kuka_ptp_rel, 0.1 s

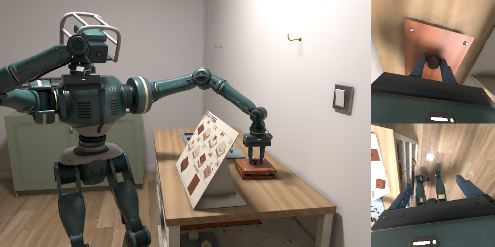R joints 107 32 -70 100 -69 115 -105, 397 -125 334, 0 0 -100, 0 -100 0, 110. L joints -62 135 5 55 -28 59 -52, 492 569 60, 0 1 -100, -46 -89 -1, 37. Torso joints 368. Base. Camera 1360 -336 516, -83 51 -23, 53 85 0

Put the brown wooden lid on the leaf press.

R: PTP_REL {A1 0.01, A2 -0.06, A3 -0.02, A4 -0.05, A5 -0.02, A6 0.00, A7 0.01}
L: PTP_REL {A1 -0.11, A2 -0.01, A3 0.06, A4 -0.12, A5 0.04, A6 0.05, A7 -0.06}
L: GRIP(40.9)
